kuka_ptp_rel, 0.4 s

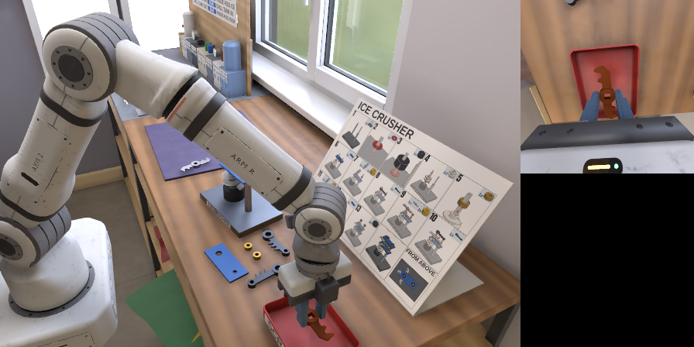R joints 34 29 100 0 51 -129, 505 -303 63, 1 0 -100, 100 8 1, 27. Torso joints 405. Camera 266 -694 643, 29 79 -54, 94 -35 0

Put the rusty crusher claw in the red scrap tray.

PTP_REL {A1 0.03, A2 0.36, A3 0.22, A4 0.00, A5 -0.57, A6 -0.03}
GRIP(0.0)
